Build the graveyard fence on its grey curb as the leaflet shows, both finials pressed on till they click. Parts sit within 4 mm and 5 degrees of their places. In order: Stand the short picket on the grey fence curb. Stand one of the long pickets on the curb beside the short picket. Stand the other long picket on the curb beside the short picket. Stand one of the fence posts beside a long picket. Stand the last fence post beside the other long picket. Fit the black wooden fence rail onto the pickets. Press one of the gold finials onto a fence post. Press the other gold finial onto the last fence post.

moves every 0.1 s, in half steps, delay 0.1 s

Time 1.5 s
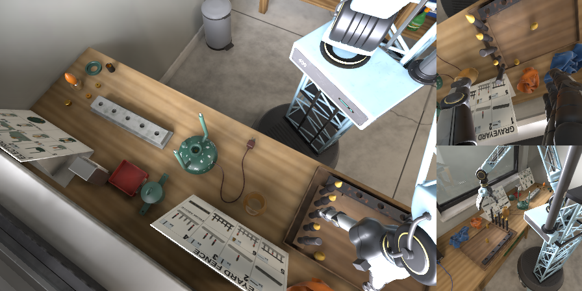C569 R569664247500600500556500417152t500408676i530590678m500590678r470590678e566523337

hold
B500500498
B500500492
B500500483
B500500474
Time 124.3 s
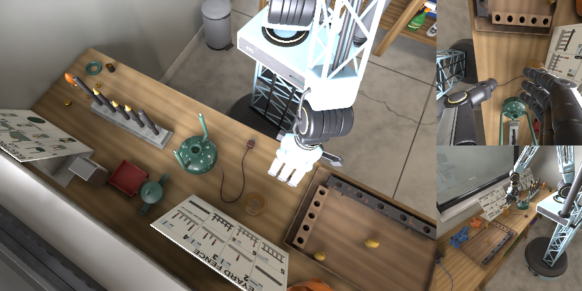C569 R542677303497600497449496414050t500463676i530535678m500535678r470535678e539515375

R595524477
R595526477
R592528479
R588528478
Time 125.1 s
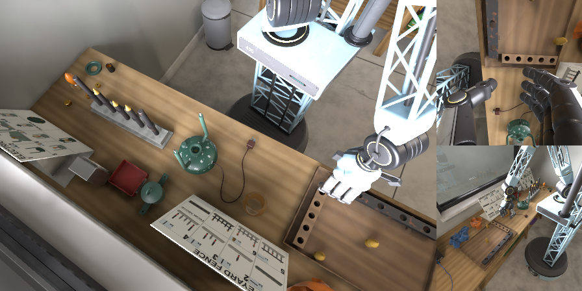C569 R580689293497600497449496414050t500463676i530535678m500535678r470535678e555524357

R588538478
R586538478
R584542478
R582542478
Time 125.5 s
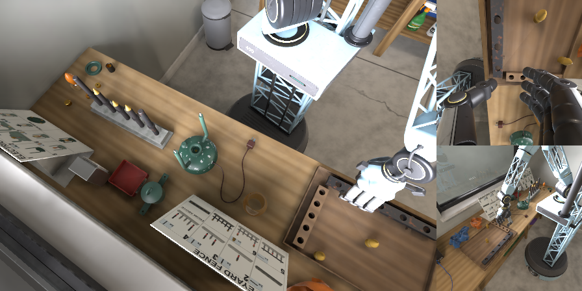C569 R598697288497600497449496414050t500463676i530535678m500535678r470535678e567531348

R579546475
R577548475
R574552477
R574554481
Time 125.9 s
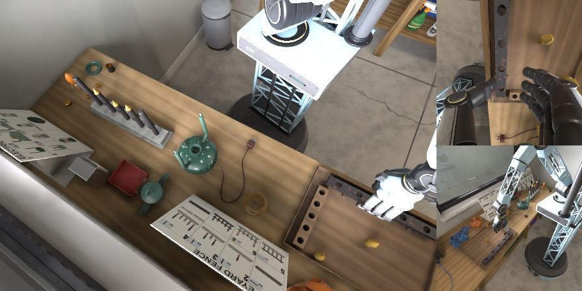C569 R615707283497600498449496414050t500463676i530535678m500535678r470535678e579541340

R568554482
R560552483
R545544486
R535534491
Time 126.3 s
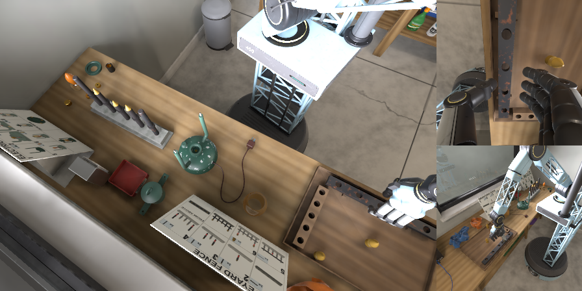C569 R629718279497600498449496414050t500463676i530535678m500535678r470535678e590553333

R521520494
hold
hold
hold
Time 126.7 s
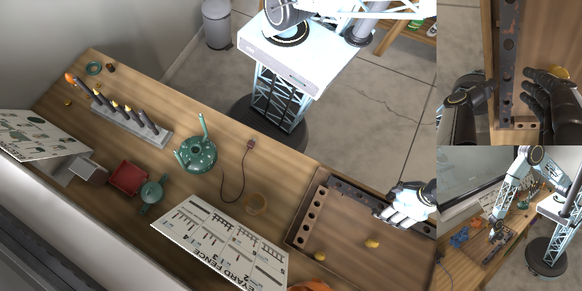C569 R632722277497600497449496414050t500463676i530535678m500535678r470535678e594558331

hold
hold
R500510504498502500500
R499520506
R501530506
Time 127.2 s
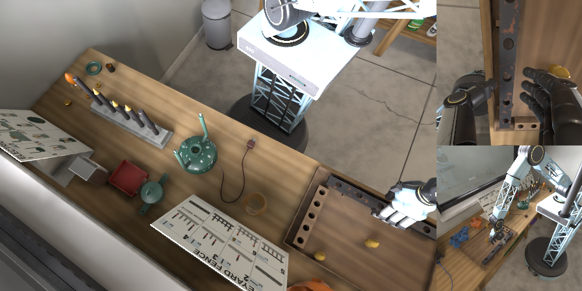C569 R632724278497600496449496414050t500463676i530535678m500535678r470535678e595558331

R502532500
R500532500
R500528500
R498522500
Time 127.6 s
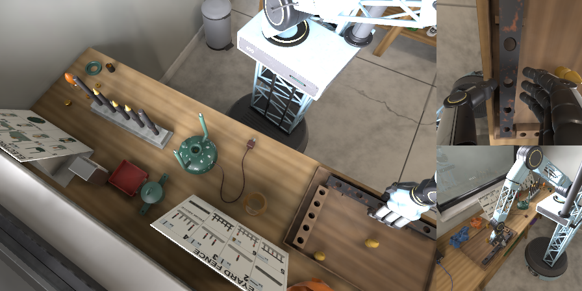C569 R633730278497600496449495414050t500463676i530535678m500535678r470535678e597562329

R498514500
R498506500
hold
Rt500502500i500497500m500497500r500497500
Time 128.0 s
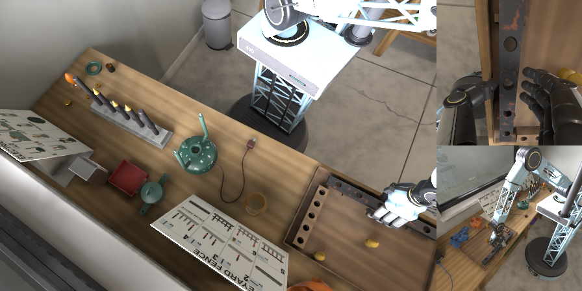C569 R633732278498600497449496414049t500463675i530535678m500535678r470535678e598564328

Rt500504500i500496500m500495500r500496500
Ri500496500r500496500
Ri500496500m500495500r500496500
R498506500i500496500m500495500r500496500
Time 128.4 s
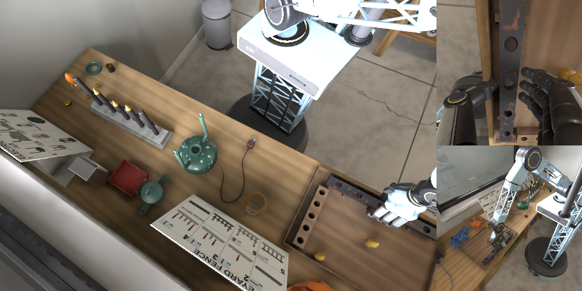C569 R633732278498600497449496414044t500464675i530531678m500531678r470532678e597564328

Rt500504500i500496500m500495500r500496500
Ri500496500m500495500r500496500
Ri500496500m500495500r500496500
Ri500496500m500495500r500496500
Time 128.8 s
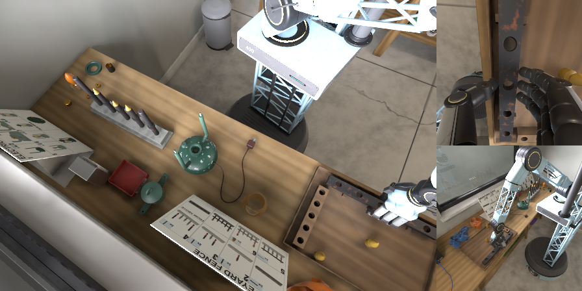C569 R633732279498600497449497414038t500464675i530527678m500526678r470527678e597564328

Ri500496500m500495500r500496500
Rt500499501i500496501m500501500r500496501
Ri500496501m500501500r500496501
Ri500495500r500501500
Rt500508498i500497498m500494498r500497498
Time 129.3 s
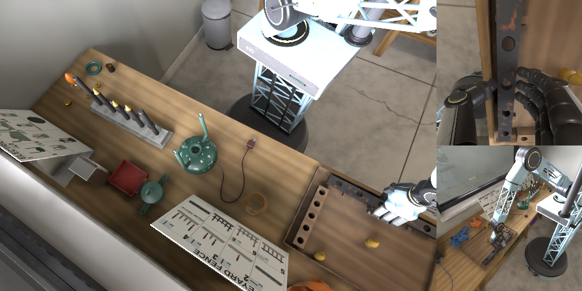C569 R633732278498600497449497414037t500464676i530523679m500524678r470523679e597564328

Rt500518495i500493497m500489497r500492497
Rt500526492i500489496m500486496r500488496
hold
R498504498i500489496
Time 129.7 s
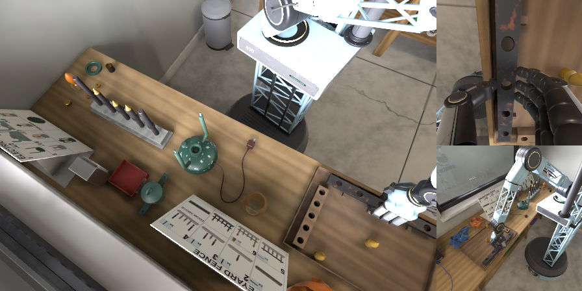C569 R633732279498600497449497414033t500465675i530521678m500521677r470521677e597564328

R498500498
R498494498t500523493
R498490500
R500484500
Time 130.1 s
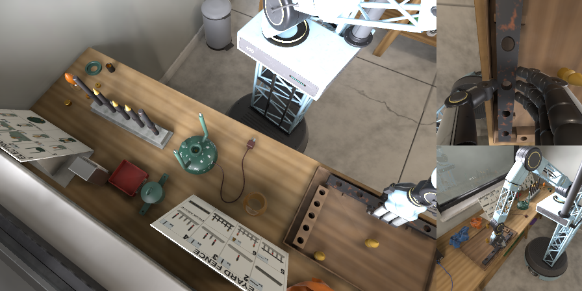C569 R633732278498600497449496414032t500466675i530521678m500521678r470522678e598564328

R500480500
R500480500
R500480500
R500482500
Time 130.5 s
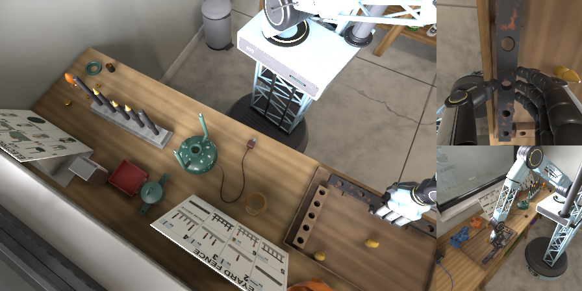C569 R633728278498600496449495414032t500466675i530521678m500521678r470522678e597561330

R500482498
R500488500
hold
hold
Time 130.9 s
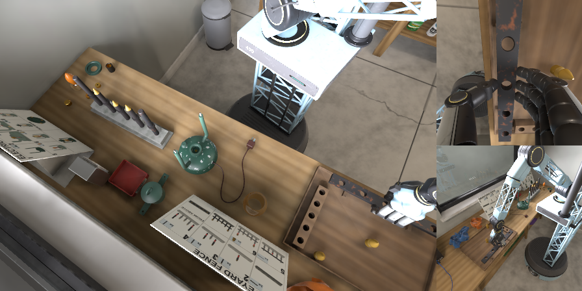C569 R633725278498600496449495414032t500466675i530521678m500521678r470522678e596559331

hold
R496484500
R494466501
R488444501
R484432501
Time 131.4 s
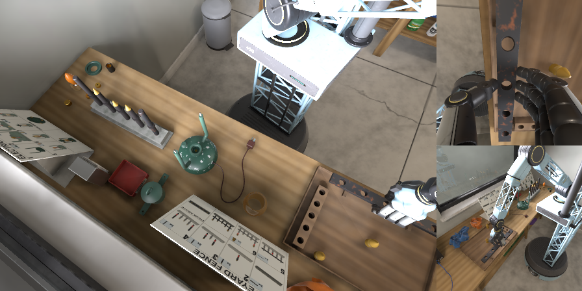C569 R632722278497600496449495414032t500466675i530521678m500521678r470522678e595557332

R478424502
R471422505502500500500
R463426505
R455434506
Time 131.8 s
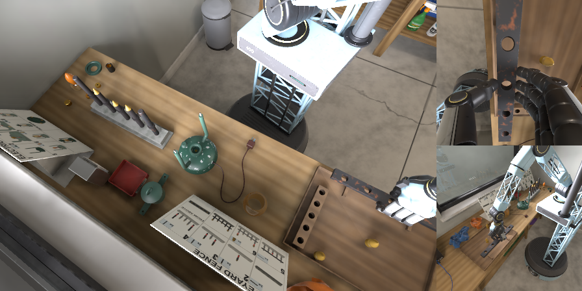C569 R628707279498600496449495414032t500466675i530521678m500521678r470522678e588546339

R451442509
R445444511500498500500
R436446514
R426446515
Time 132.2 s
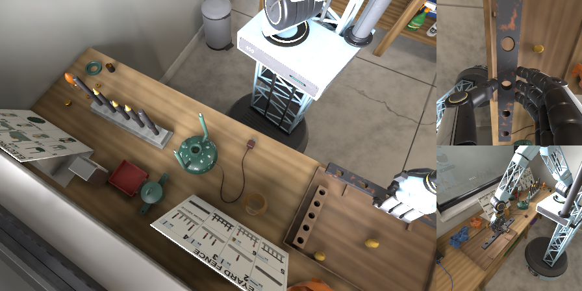C569 R618694280498600496449495414032t500466675i530521678m500521678r470522678e578536345

R418448516
R414450518500498502500
R414456520
R414458520
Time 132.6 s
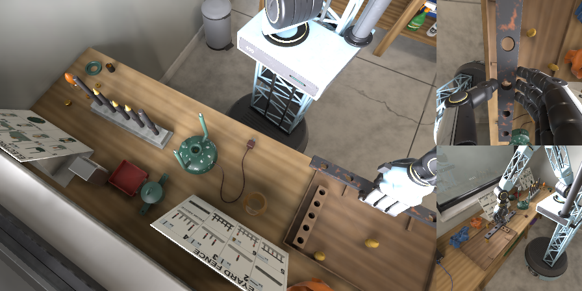C569 R601683284498600495450495414032t500466675i530521678m500521678r470522678e567527354

R414464520
R416468520502498500500
R418472520
R418474518
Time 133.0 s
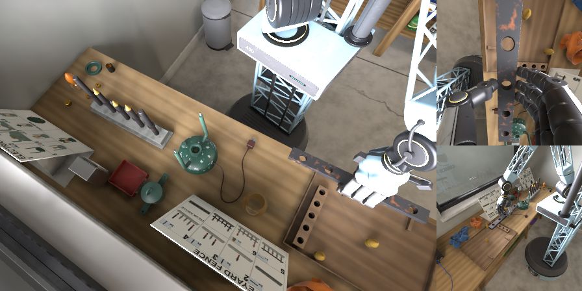C569 R584676289498600495451495413032t500466675i530521678m500521678r470522678e557520364

R416474518500500502500
R416474518
R418476520
R418476522
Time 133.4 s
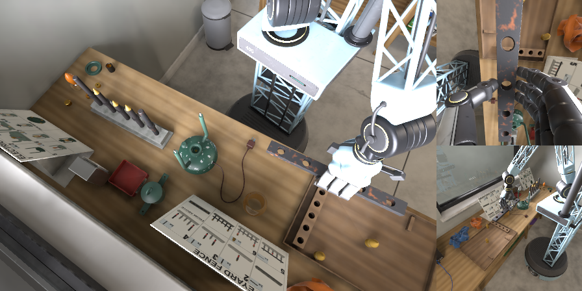C569 R566670293498600495451494413032t500466675i530521678m500521678r470522678e549516372

R416478522
R415482524
R413484524
R412484522
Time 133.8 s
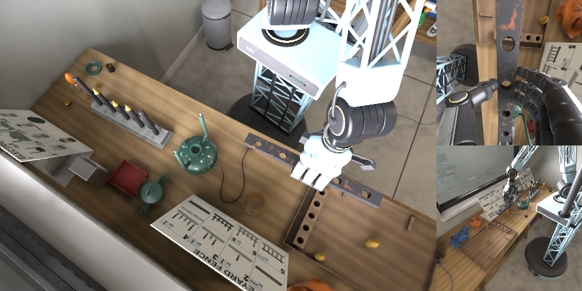C569 R549666298498600495451494413032t500466675i530521678m500521678r470522678e544513381

R412486522
R414490522
R415490524
R417490528
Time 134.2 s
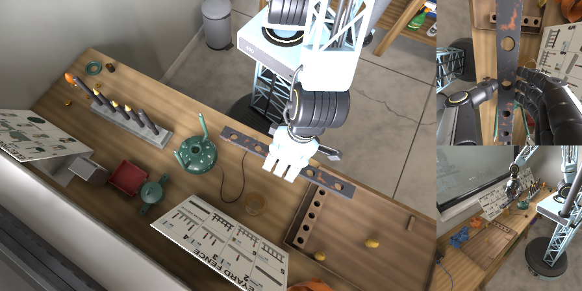C569 R531663303498600495451494413032t500466675i530521678m500521678r470522678e539511387

R415492530
R415496532
R416498534
R418498535
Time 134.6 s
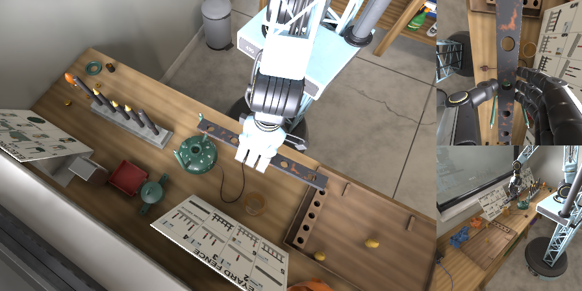C569 R513662309498600495451495413032t500466675i530521678m500521678r470522678e536510391

R420498535
R420498535
R418500535
R417500532
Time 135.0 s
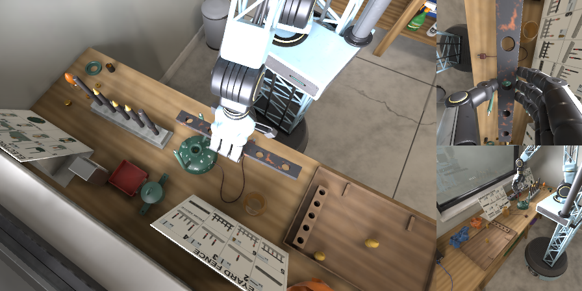C569 R496662316498600495451495413032t500466675i530521678m500521678r470522678e533510393

R419500533
R420498535
R420498539
R418500539
